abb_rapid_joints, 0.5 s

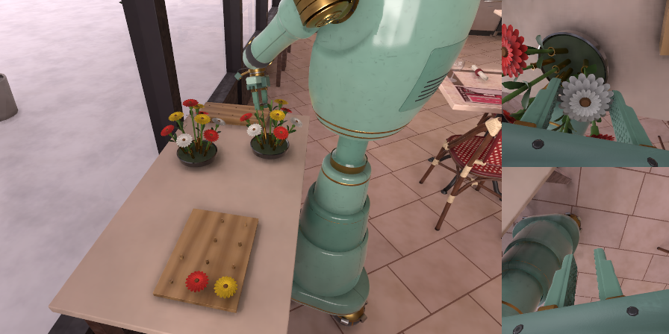R joints 37 68 -75 124 78 -86 77, 274 -298 1004, 0 0 -100, 14 -99 0, 22. L joints 51 -4 -63 39 94 -123 102, 409 63 955, -40 15 -90, 29 -92 -28, 56. Torso joints 547. Base. Camera -444 802 1551, 60 -48 -63, -63 -78 0
T_ROB_R: MoveAbsJ [37.0,67.5,-75.2,124.1,77.7,-86.0,77.0], vmax, fine, tool0;
T_ROB_R: g_MoveTo 21.7;
T_ROB_L: MoveAbsJ [50.5,-4.3,-63.2,39.1,93.7,-122.5,102.0], vmax, fine, tool0;
T_ROB_L: g_MoveTo 55.8;
Set_torso [547.2];
Set_base [0.0,0.0,0.0];

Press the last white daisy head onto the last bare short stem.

T_ROB_R: MoveAbsJ [37.0,67.5,-75.2,124.1,77.8,-86.0,77.0], vmax, fine, tool0;
T_ROB_L: MoveAbsJ [49.7,-4.5,-63.6,37.9,92.0,-120.2,100.1], vmax, fine, tool0;
T_ROB_L: g_MoveTo 46.0;
Set_base [0.2,-0.1,0.0];
